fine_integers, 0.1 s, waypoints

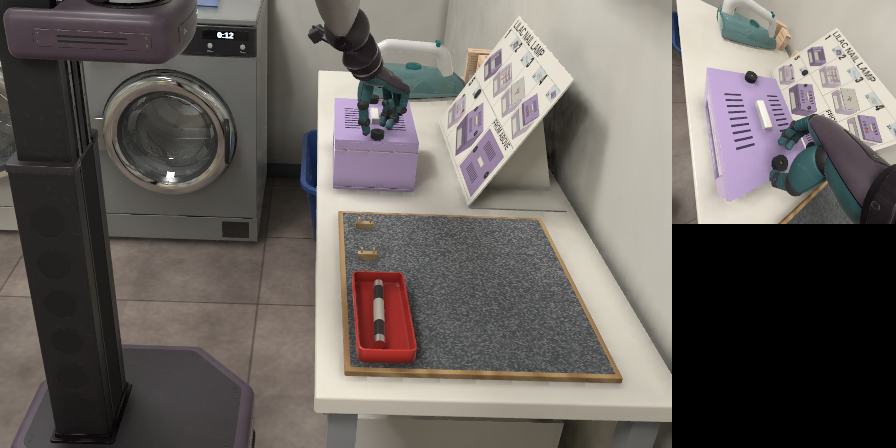R 493 74 131, 0 0 -100, 73 69 0, 39, tips 15 20 124, 23 74 125, 6 74 125, -10 40 66, -22 39 60. Base. Camera 369 -1260 685, 4 86 -50, 100 -1 5
49316,7419,13141,-12378,-28829,-6,3936,1472,1950,12405,2320,7367,12488,628,7406,12512,-982,4004,6596,-2160,3885,5957,0,0,0

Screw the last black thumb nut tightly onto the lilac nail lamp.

49258,6716,13082,1083,-31379,64,3871,1482,1960,12406,2315,7262,12461,654,7342,12512,-984,4012,6581,-2147,3876,5965,17,-3,-6
